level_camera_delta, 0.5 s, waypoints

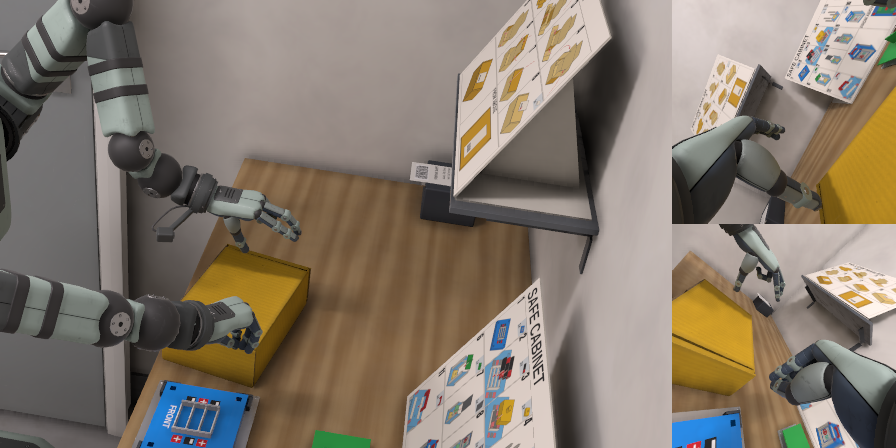R -51 904 1061, 24 92 31, 69 -39 61, 0, tips 12 35 103, 19 42 106, 3 41 105, -11 42 103. L -19 872 1275, 59 80 8, -79 56 27, 81, tips 12 10 103, 20 -89 104, 5 -90 106, -9 -33 55. Base. Camera 1812, 6 54 84, 99 -10 0

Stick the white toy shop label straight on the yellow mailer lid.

R502501500t500501500i500498500m501499500r500501500 L502500499t500500501i500500500m500500500r500500500 B587494506
